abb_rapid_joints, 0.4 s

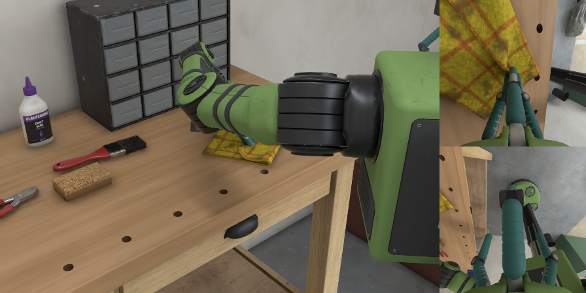R joints 110 28 -86 105 -69 98 -102, 413 -67 274, 0 0 -100, 0 -100 0, 102. L joints 61 36 -43 38 85 -97 -22, 558 315 31, -8 -53 -85, -25 -81 53, 5. Torso joints 776. Camera -580 271 686, 86 9 -51, 9 -100 -1
T_ROB_R: MoveAbsJ [110.3,28.2,-86.2,104.5,-69.2,98.1,-101.5], vmax, fine, tool0;
T_ROB_R: g_MoveTo 101.9;
T_ROB_L: MoveAbsJ [61.4,36.3,-43.3,37.5,85.1,-96.7,-22.4], vmax, fine, tool0;
T_ROB_L: g_MoveTo 4.7;
Set_torso [776.4];

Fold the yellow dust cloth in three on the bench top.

T_ROB_L: MoveAbsJ [63.5,36.4,-43.6,36.4,84.7,-98.6,-22.3], vmax, fine, tool0;
T_ROB_L: g_MoveTo 31.9;
